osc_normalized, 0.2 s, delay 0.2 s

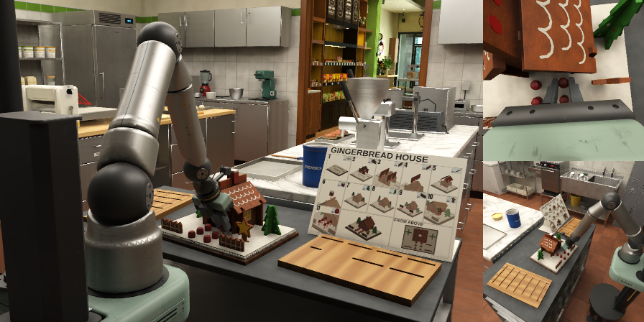R 566 112 54, 49 -6 -87, -11 -99 0, 20. Base. Camera -562 -598 525, 85 49 -20, 50 -87 1

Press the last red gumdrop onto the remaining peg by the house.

[0.000, 0.001, -0.039, 0.000, 0.000, 0.000, 1.00, 0.000, 0.000, 0.000]
